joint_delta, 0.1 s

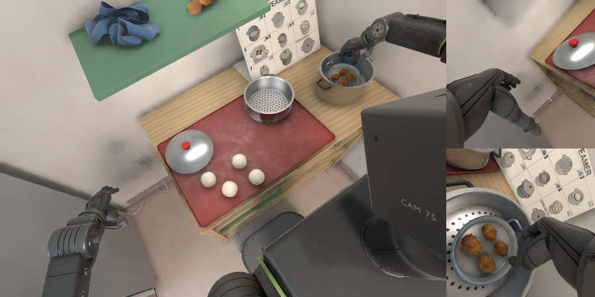R joints 86 78 -106 68 98 -42 -27, 499 -601 125, -12 -23 -96, 97 17 -16, 18, tips 13 18 104, 13 61 106, 6 37 62, -8 34 55, -19 34 49. L joints 121 99 -126 120 -110 47 -160, 449 405 208, 9 -1 -100, -99 14 -9, 81, tips 13 10 103, 18 -89 104, 3 -90 105, -11 -90 102, -24 -88 86. Torso joints 737. Base. Camera 133 146 793, 44 -15 -89, -53 -84 -13

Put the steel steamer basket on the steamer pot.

R496520502529503523523509t500492500i500507499m500500500r500500500l500500500 L500501500501500501500500 B500500500
